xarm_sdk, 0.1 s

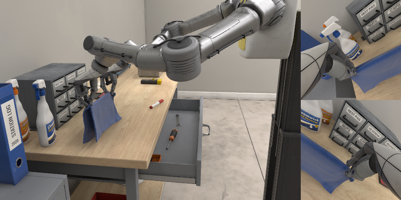R 725 35 293, 1 0 -100, 100 -2 1, 0, tips 17 42 135, 28 58 136, 6 59 136, -11 46 60. L 723 299 334, 0 0 -100, -100 -6 0, 0, tips 17 -43 135, 22 -53 135, 5 -54 135, -12 -47 60. Camera 282 1288 688, 18 -93 -32, -98 -18 -3
right.set_servo_cartesian([725.0, 35.0, 293.2, 179.6, 0.1, 88.7])
right.set_gripper_position(4)
right.move_thumb(17.1, 42.0, 135.1)
right.move_index(28.1, 58.2, 136.4)
right.move_middle(6.2, 59.2, 135.6)
right.move_ring(-10.9, 46.4, 60.2)
left.set_servo_cartesian([722.9, 298.8, 333.7, -180.0, 0.0, -86.8])
left.set_gripper_position(0)
left.move_thumb(17.3, -43.4, 135.0)
left.move_index(22.0, -52.6, 135.0)
left.move_middle(5.2, -53.9, 135.3)
left.move_ring(-11.5, -46.8, 60.3)

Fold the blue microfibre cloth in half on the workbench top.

right.set_servo_cartesian([734.5, 24.6, 315.1, 180.2, 0.1, 91.7])
right.set_gripper_position(0)
right.move_thumb(20.5, 73.6, 120.5)
right.move_index(22.1, 41.6, 129.4)
right.move_middle(6.0, 45.0, 127.7)
right.move_ring(-10.9, 45.6, 60.9)
left.set_servo_cartesian([722.9, 299.2, 333.8, -180.0, 0.1, -86.8])
left.move_thumb(20.8, -74.8, 120.4)
left.move_index(21.0, -37.5, 128.9)
left.move_middle(4.8, -41.3, 127.4)
left.move_ring(-11.6, -46.9, 60.3)
